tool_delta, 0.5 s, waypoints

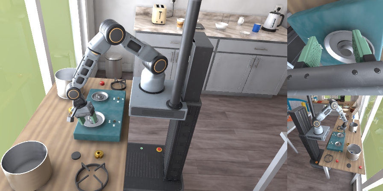R -233 772 848, 33 94 -5, -93 33 13, 60. Base. Camera 892, 4 57 82, 100 -8 0

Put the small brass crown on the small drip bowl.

R608437563464491451500
